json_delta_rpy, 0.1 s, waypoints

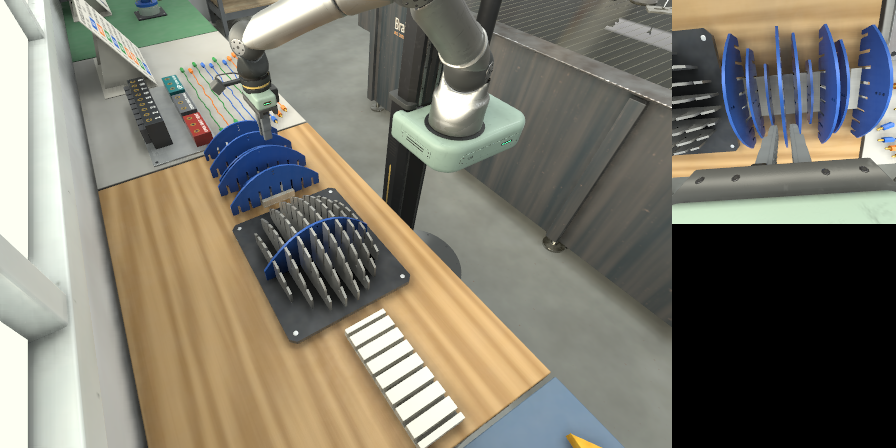R -128 -492 150, 0 0 -100, -100 -1 0, 16. Base. Camera 662 -721 674, -59 32 -74, 49 87 -2

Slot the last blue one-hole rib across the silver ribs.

{"arm": {"position": {"x": 1.5, "y": -5.5, "z": -4.0}, "rotation": {"roll": 0.0, "pitch": 0.2, "yaw": 0.3}}, "base": {"forward": -0.7, "left": -0.1, "turn_left": 0.0}}
